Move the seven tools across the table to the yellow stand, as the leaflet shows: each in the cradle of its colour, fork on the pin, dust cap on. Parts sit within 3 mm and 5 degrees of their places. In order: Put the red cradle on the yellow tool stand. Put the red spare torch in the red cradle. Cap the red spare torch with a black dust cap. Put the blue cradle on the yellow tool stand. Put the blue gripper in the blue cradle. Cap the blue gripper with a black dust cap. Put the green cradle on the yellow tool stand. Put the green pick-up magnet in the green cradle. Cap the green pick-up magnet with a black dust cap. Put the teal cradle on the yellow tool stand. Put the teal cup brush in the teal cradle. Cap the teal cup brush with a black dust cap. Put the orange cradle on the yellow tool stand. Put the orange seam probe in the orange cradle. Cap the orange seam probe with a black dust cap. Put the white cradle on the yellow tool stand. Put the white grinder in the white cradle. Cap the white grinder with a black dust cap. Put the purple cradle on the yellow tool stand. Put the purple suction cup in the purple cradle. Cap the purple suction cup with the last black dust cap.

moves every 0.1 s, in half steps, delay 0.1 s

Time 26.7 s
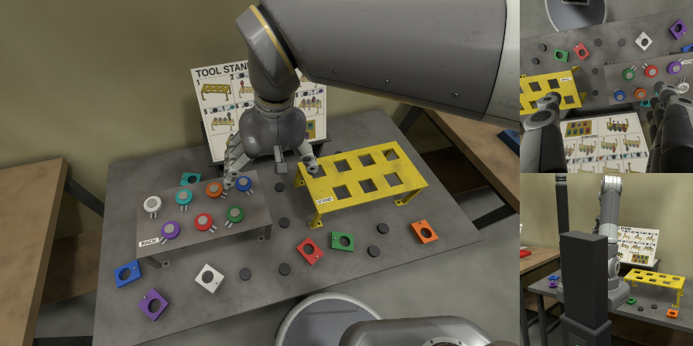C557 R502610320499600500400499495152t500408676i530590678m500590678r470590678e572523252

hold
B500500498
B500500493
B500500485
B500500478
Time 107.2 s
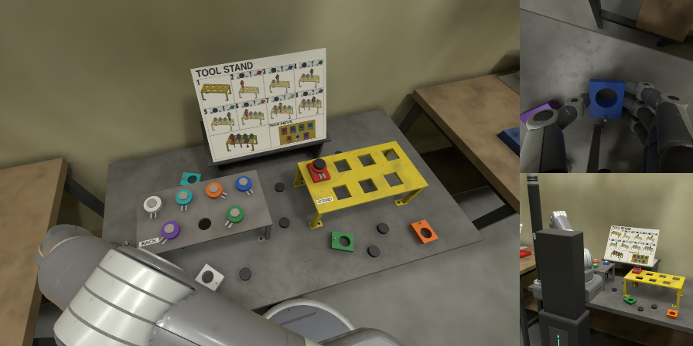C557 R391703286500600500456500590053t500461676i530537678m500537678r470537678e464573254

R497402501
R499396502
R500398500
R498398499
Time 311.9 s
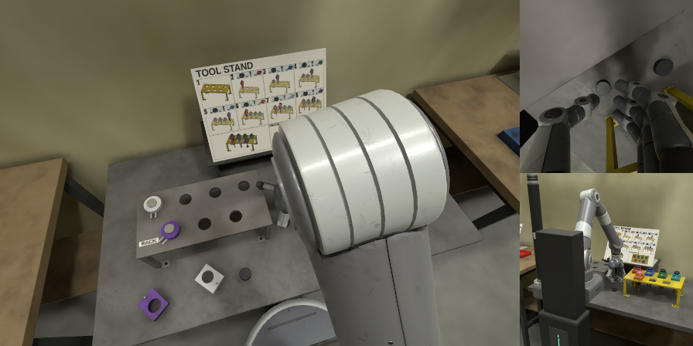C557 R519691331500600501535499594024t500476676i530522678m500523678r470523678e513541274

R504510502500528500500
R504508500500528500500
R504506502500530500500
R504504502500530500500
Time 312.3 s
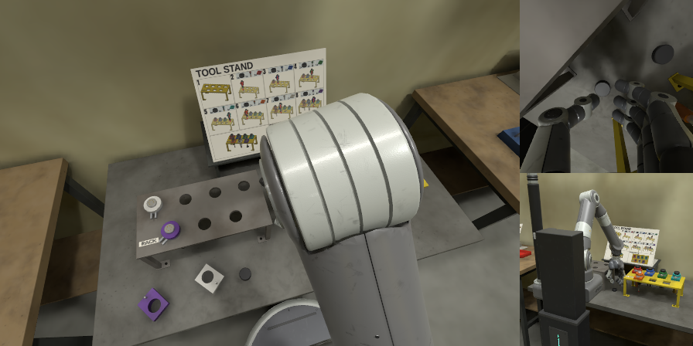C557 R519693331500600500553500585024t500476676i530522678m500523678r470523678e511543275

R502502501500530500500e481508498
R503502499500530500500
R502504501500530500500
R504504502500530500500
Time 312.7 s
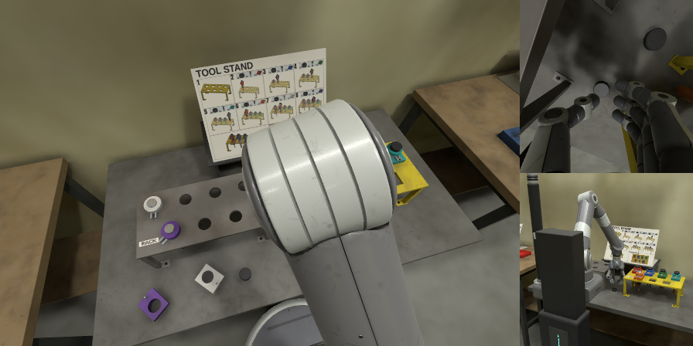C557 R520693331500600500570500572024t500476676i530522678m500523678r470523678e507544275

R502502501500530500500
R503502499500530500500
R503502499500530500500
R502504501500530500500
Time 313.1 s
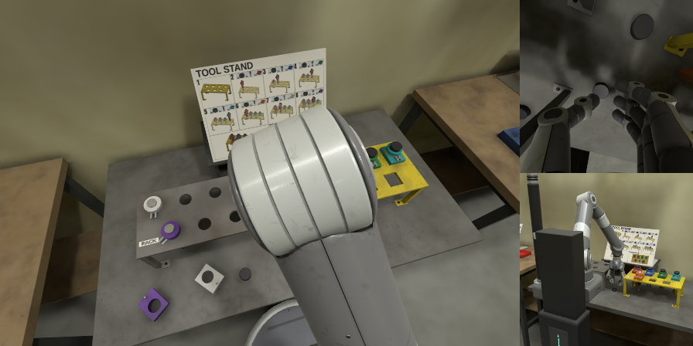C557 R520694332500600500586500551024t500476676i530522678m500523678r470523678e505546275

R500504500500532500500
R500504500501532498500
R501506498501522498500
R500510496
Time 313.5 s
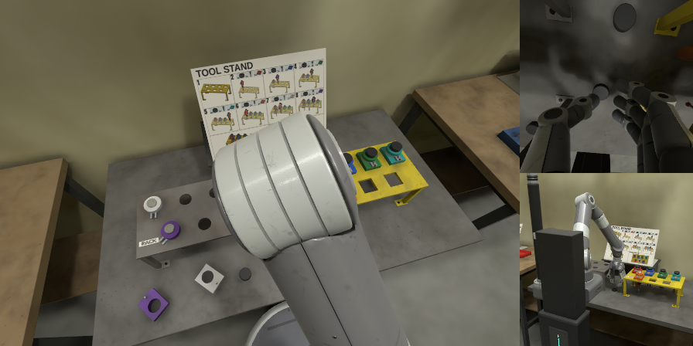C557 R521695332501600500596499528024t500476676i530522678m500523678r470523678e501547275

R502510496
hold
hold
R500500500
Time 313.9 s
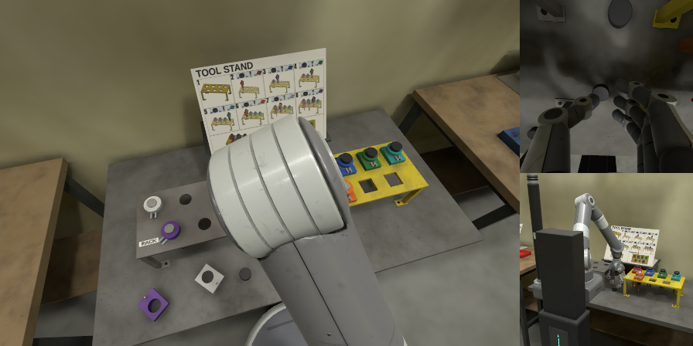C557 R521697331501600500597499524024t500476676i530522678m500523678r470523678e501548275

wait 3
R498502499t500491500i500508500m500508500r500508500
R494504498t500487500i500513500m500512500r500512500
R493504495
R494506493i500507500
